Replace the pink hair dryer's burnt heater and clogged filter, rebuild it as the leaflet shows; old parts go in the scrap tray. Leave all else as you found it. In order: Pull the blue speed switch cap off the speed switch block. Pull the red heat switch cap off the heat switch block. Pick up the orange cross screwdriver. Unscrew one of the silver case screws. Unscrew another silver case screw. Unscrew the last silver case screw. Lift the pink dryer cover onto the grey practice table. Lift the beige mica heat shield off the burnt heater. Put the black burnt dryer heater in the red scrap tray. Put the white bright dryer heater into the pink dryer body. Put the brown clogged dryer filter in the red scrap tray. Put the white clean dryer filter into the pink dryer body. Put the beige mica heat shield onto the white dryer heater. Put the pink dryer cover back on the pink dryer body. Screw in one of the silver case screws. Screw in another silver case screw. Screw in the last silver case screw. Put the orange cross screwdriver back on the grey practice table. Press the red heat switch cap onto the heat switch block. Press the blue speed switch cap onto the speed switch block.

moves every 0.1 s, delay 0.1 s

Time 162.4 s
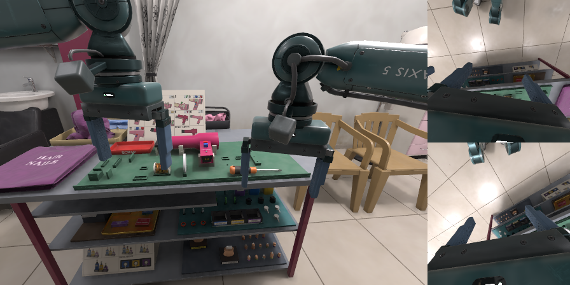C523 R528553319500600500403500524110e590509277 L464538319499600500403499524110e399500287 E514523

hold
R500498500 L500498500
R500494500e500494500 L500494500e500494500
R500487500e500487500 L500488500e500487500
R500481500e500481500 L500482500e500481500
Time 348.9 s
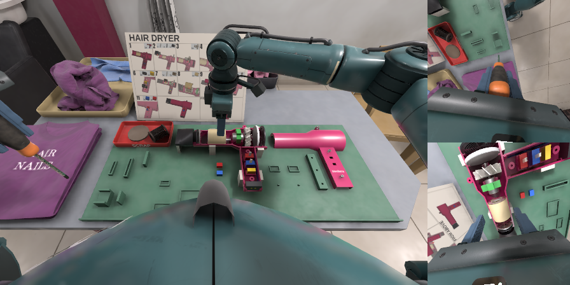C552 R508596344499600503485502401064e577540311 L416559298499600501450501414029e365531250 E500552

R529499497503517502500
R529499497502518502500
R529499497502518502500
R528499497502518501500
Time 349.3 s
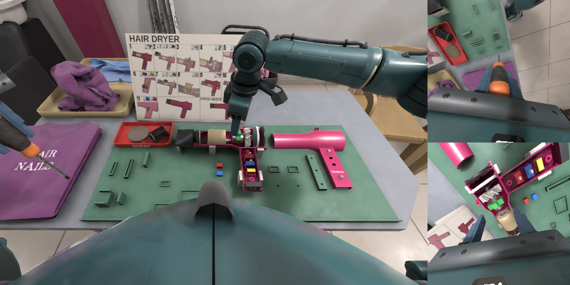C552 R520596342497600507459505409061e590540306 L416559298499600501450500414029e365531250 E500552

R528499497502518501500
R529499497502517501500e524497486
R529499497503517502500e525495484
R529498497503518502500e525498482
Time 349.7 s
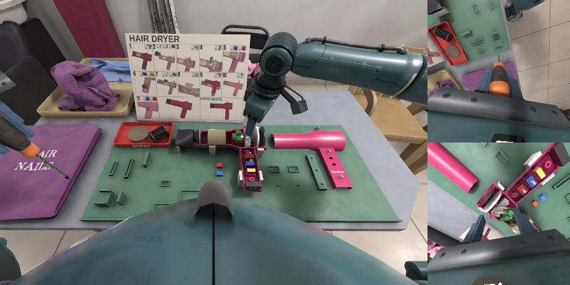C552 R533594341497599512436507423061e601538300 L416558298499600501450500414029e365531250 E500552

R529498497502518501500
R529500497502518501500
R529502497502517501500
R529502498503517502500
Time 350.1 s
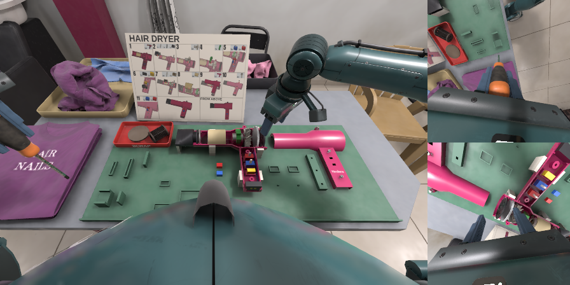C552 R544595340498599516420508441061e611539292 L416559298499600501450500414029e365531250 E500552

R529504498503517502500
R531507497503516502500
R537512497505514503500
R544516496506514504500
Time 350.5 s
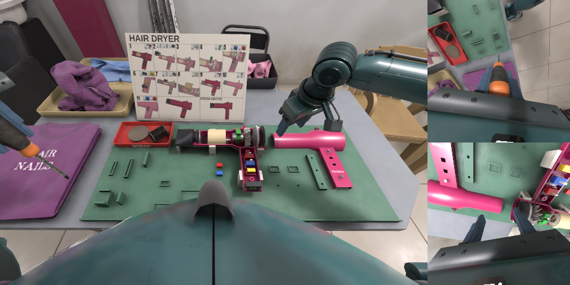C552 R560598339499598522407507465061e620541281 L416559298499600501450500414029e365531250 E500552

R547520496507514504500
R546522497507514504500
R546524497507514504500
R545523497507514504500
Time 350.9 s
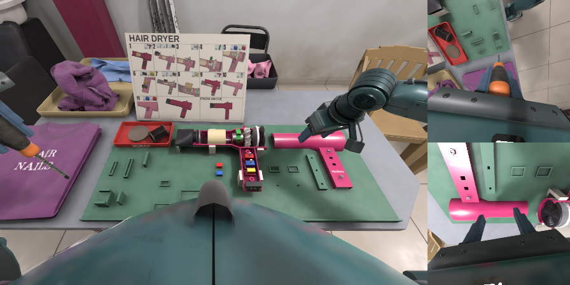C552 R577606338499595531401504483061e629543263 L416559298499600501450500414029e365531250 E500552

R538519497506512503500
R529514497505509502500
R515508498503505501500
R505502500
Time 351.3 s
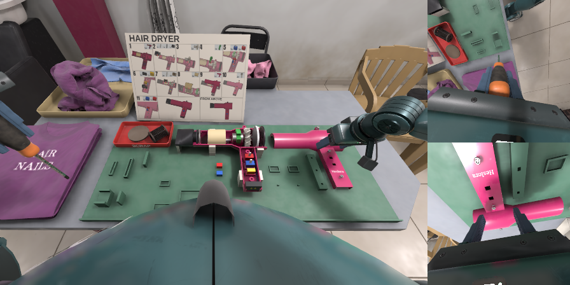C552 R592614337500592539400500500061e632542254 L416559298499600501450500414029e365531250 E500552

hold
hold
hold
R500509500
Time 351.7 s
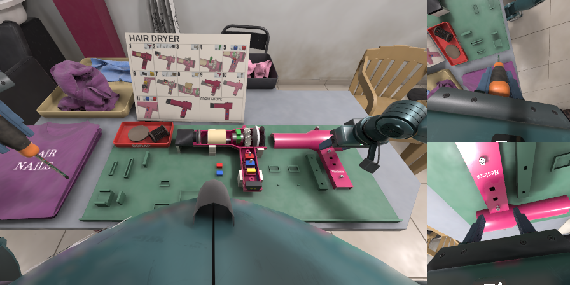C552 R592614337500592539400500500061e632542254 L416559298499600501450500414029e365531250 E500552

R500518500499500501500
R500521500
R499518500
R500511500
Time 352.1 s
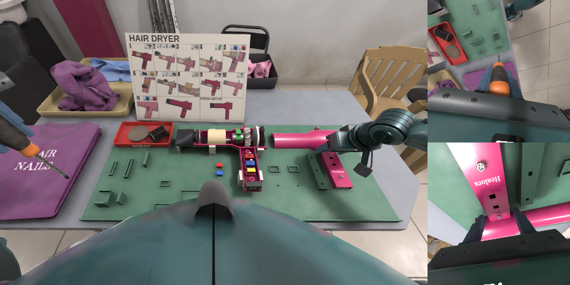C552 R592622337499592538400499500061e631545256 L416559298499600501450500414029e365531250 E500552

hold
hold
R500499499500500500460
R500499500500500500460
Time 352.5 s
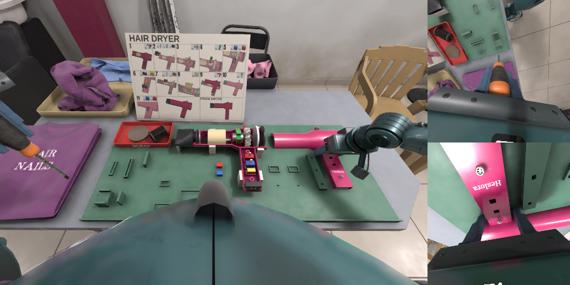C552 R592622337499592538400499500060e631545256 L416559298499600501450500414029e365531250 E500552

R500500500500500500460
R500500500500500500460e501496500
R500500500500500500490
R500500500500500500490
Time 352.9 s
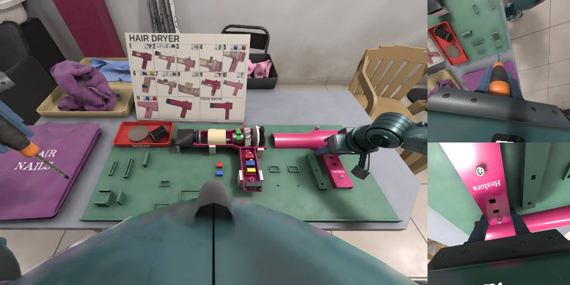C552 R592622337499592538400499500048e631544257 L416559298499600501450500414029e365531250 E500552

R500500500500500500490
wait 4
R500488500 L511499508500498500500
R500476500 L523499517500496500500
R500468501 L534499524499495500500
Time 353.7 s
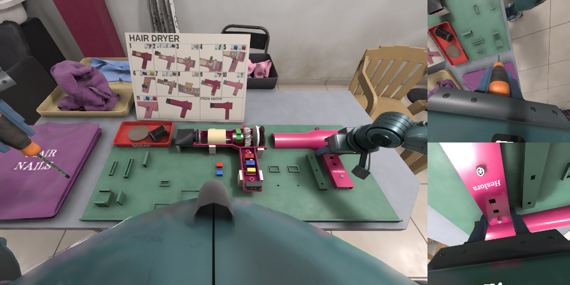C552 R592618337500592538400499500048e631543255 L419559300499600501452501413029e367529256 E500552

R500467501 L539499528500494499500
R500466500 L542498530500494499500
R500466500 L542498530500494500500
R497466500 L543499530500493500500
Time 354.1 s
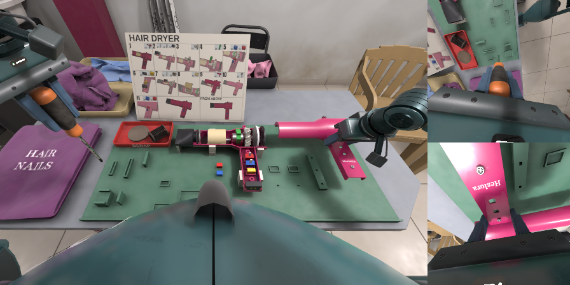C552 R592604337500592538400500500048e632540252 L436558312499600500459500409029e377524277 E500552

R492469500 L543499530501493500500
R478477499501500501500 L542498530501494500500
R462486497502500502500 L542498530501494500500
R451494496e493499527 L542498531501493499500
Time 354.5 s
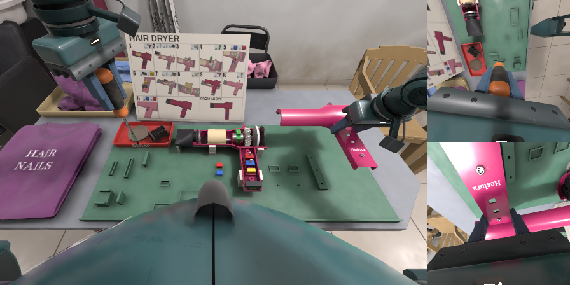C552 R585593336499592539400499500048e631539256 L454557325499600500468500405029e392520294 E500552

R447498496501500502500 L542498531501493499500
R446498496502499502500 L541498531501494500500e542491524
R446499495502499502500 L540499529500494500500e542491520
R446499495 L533498525501495499500
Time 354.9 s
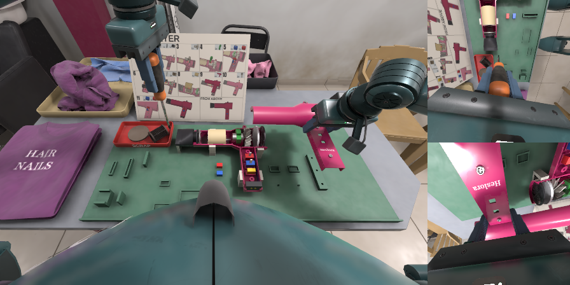C552 R560591334496591541400496500048e626540271 L474557340499600500479500402029e410517305 E500552

R445499495501500502500 L524498519501496499500
R445499495502500503500 L512499510
R446500495e465504541 L504500503
R451508496502499502500e464505536
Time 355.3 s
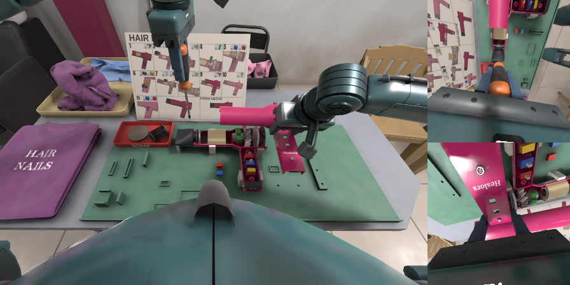C552 R536591332494590543400494500048e613542290 L481556345499600501482501402029e418516308 E500552

R459517497e467511528
R477525498
R493527499
R500517499
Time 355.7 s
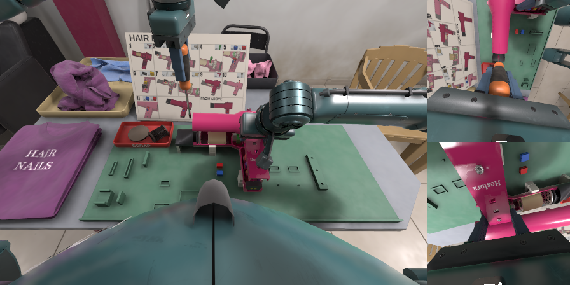C552 R525599331493590544400493499048e604548297 L481557345500600501482501402029e418516308 E500552

R501506499 L500499500
hold
hold
hold
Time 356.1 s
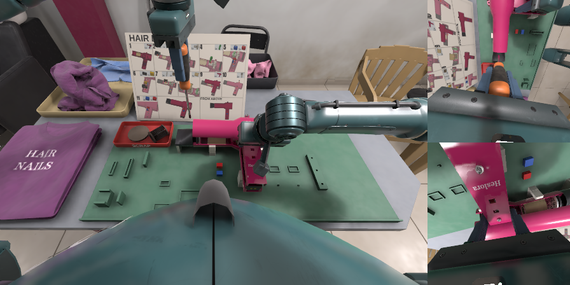C552 R525603331493590544400492499048e604549297 L481556345500600501482501402029e418516308 E500552

R500501501500501500500
R500504501
R500505501500501501500
R500504500
R499502500
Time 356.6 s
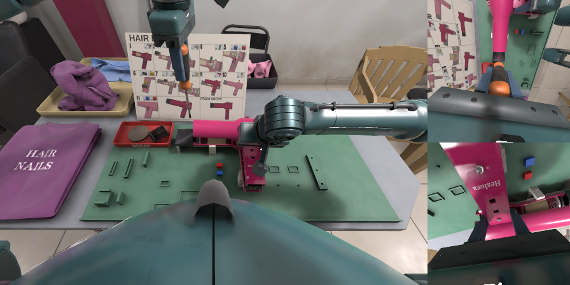C552 R525604331493589544400492501048e604550296 L481556345500600501482501402029e418516308 E500552

hold
R498500500
R498500499
R498501500500500498500
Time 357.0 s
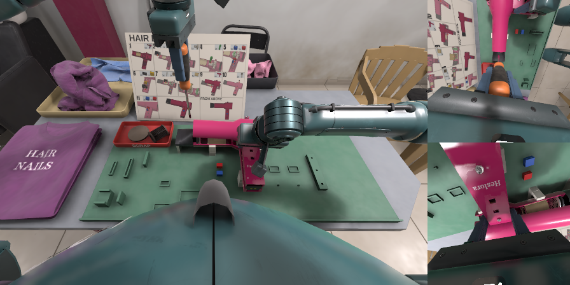C552 R525605331493590544400492500048e603550297 L481556345500600501482501402029e418516308 E500552

R499502500500500497500
R501501500500500496500
R501501500500501495500
R501504500498501497500
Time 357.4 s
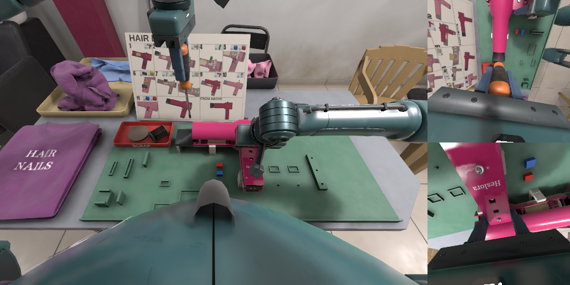C552 R524605331497590544400497500048e600550299 L481556345500600501482501402029e418516308 E500552

R500506500496500499500
R500507499496500500500
R500506500497500500500
R500506499
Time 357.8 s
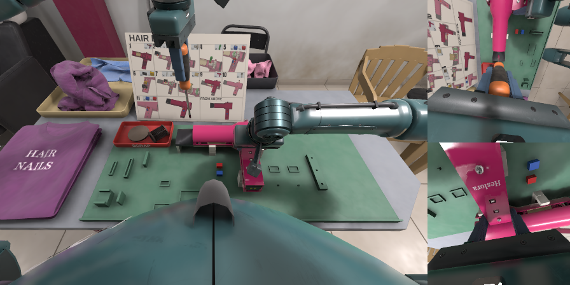C552 R525608331499592540400499501048e600551299 L481556345500600501482501402029e418516308 E500552

R500505499
R500503500499500500500
hold
hold
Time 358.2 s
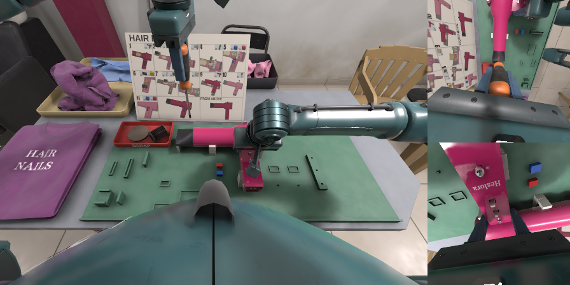C552 R525610331499593538400499501048e599552299 L481556345500600501482501402029e418516308 E500552

R500501500500500500514 L512502503500498500500
R500499500 L526504507500496500500
R500488500 L538506510500495501500
R501477500e504486501 L545507512500494500500
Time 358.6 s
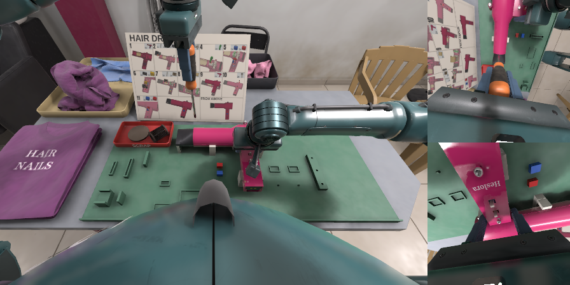C552 R524608331500593538400499501062e599551299 L491558348499600500487500401029e427517311 E500552

R502474499500498501500e506484499 L548508512500493500500
R503478498499496502500e511488495 L549508512501493500500
R504486497497490505500e518493488 L549508513501494500500
R503493495495483508500e523496482 L546508512501494499500
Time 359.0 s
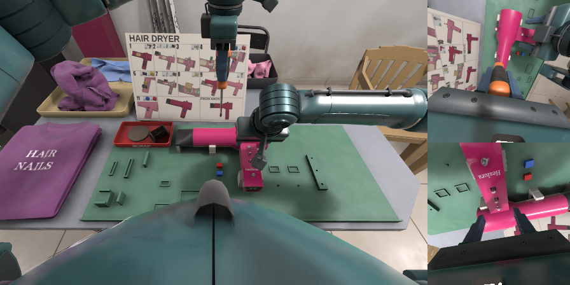C552 R526599330496593537400497496062e604546297 L509561352499600500496500400029e451518312 E500552

R504498494495480509500e526498478 L538509510501494499500
R504499494495479510500 L527510507501496500500
R505500493494479510500 L515513504
R505500492494479510500 L506514502
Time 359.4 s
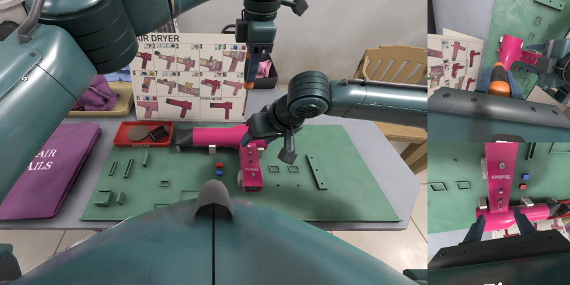C552 R527598328473593525407482468062e614545288 L523565356499600500503500400029e467521309 E500552

R505500491495479510500 L501509502
R504501491496480509460
R503501491499481509460
R502501492504483510460
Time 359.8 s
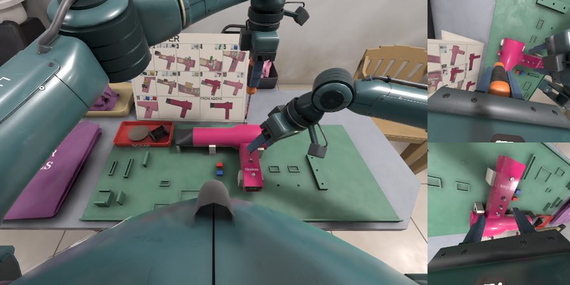C552 R529598324455589508424467444052e619547281 L524568356499600501503501400029e467523309 E500552

R501501492510486510460
R501501493515488510461
R499500493518490511500
R498501493518490511500
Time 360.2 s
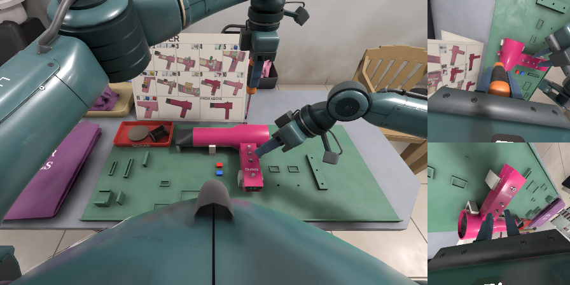C552 R530598321441580511443468424016e625548270 L524568356499600501503501400029e467523309 E500552

R497501492518490511500
R497501491518490512500
R497501491518490512500
R497501491517490511500
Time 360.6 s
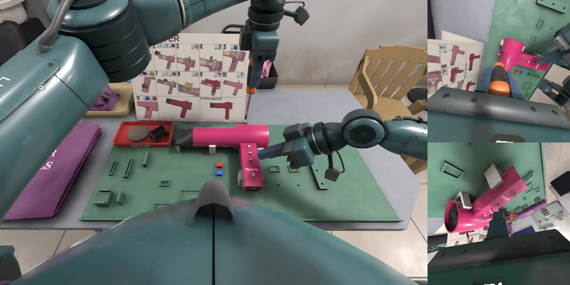C552 R528599317426563521459483410000e629549260 L524568356499600501503501400029e467523309 E500552

R497502492517490510500
R498504494516491509500
R499508495510495506500
R499511496
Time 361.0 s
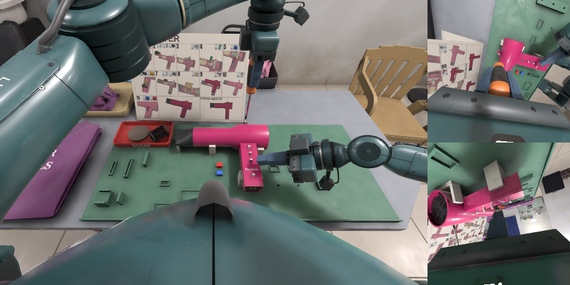C552 R527600314415547524473500404000e630552255 L524568356499600501503501400029e467523309 E500552

R499512498
R500513499
R500508500
hold
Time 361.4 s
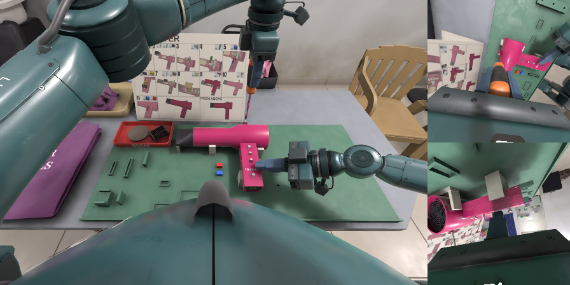C552 R527604314414545524473501404000e629554255 L524568356499600501503501400029e467523309 E500552

hold
L501507500
L501512500499503499500
L500510501500524499500
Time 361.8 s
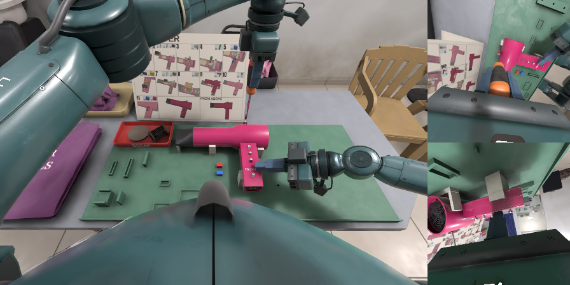C552 R527604314414545524473501404000e629554255 L524570356499600501502501400029e467524310 E500552

L500504501500547500500
L501503501500557500500e501500499
L501502501500559500500
L501502501500560500500
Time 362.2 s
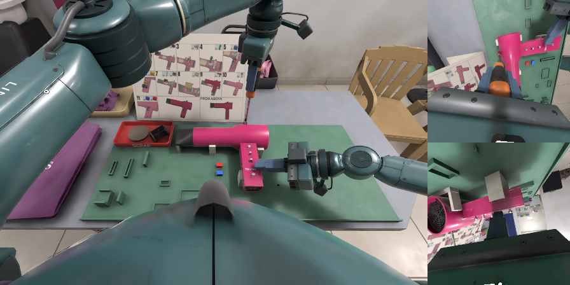C552 R527604314414545524473501404000e629554256 L524571357500600501431500427029e467525310 E500552

L501502501500560500500
L501502501500559500500
L501502500500560500500e501500500
L502502500500560500500
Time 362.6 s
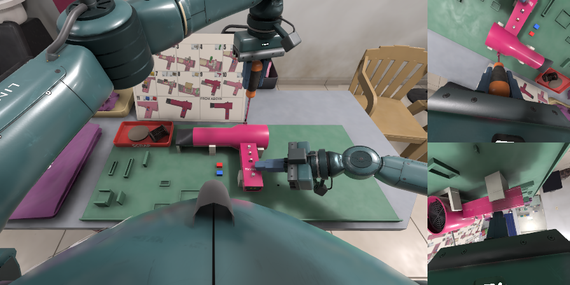C552 R527604314414545524473501404000e629554256 L525571357499600501400499496029e467525310 E500552

L502502500500560500500
L502502500500560500500
L501502500500560499500e498500501
L501502500500559499500
